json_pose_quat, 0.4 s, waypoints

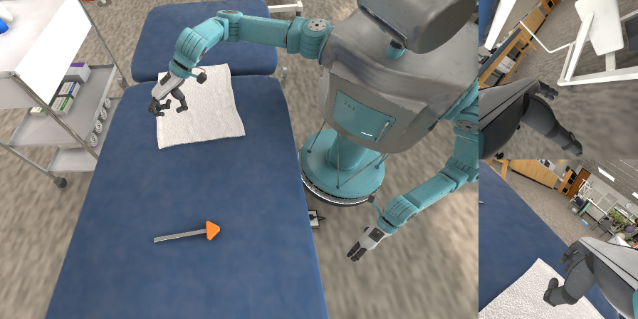R 644 -435 845, 13 8 -99, 88 -47 8, 22, tips 17 21 106, 17 73 108, 6 44 74. L 429 260 446, -1 0 -100, -100 0 1, 96, tips 15 12 123, 21 -106 124, 4 -106 125. Camera 860 104 1402, -36 -39 -85, -68 73 -5
{"right": {"position": [0.644, -0.435, 0.845], "rotation": [0.002, -0.853, -0.516, -0.078], "gripper": 0.022, "thumb": [0.017, 0.021, 0.106], "index": [0.017, 0.073, 0.108], "middle": [0.006, 0.044, 0.074]}, "left": {"position": [0.429, 0.260, 0.446], "rotation": [0.004, 0.707, -0.707, -0.004], "gripper": 0.096, "thumb": [0.015, 0.012, 0.123], "index": [0.021, -0.106, 0.124], "middle": [0.004, -0.106, 0.125]}}

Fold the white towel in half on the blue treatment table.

{"right": {"position": [0.708, -0.454, 0.828], "rotation": [0.051, -0.888, -0.454, -0.057], "thumb": [0.016, 0.020, 0.106], "index": [0.016, 0.073, 0.108], "middle": [0.006, 0.043, 0.075]}, "left": {"position": [0.429, 0.260, 0.445]}}
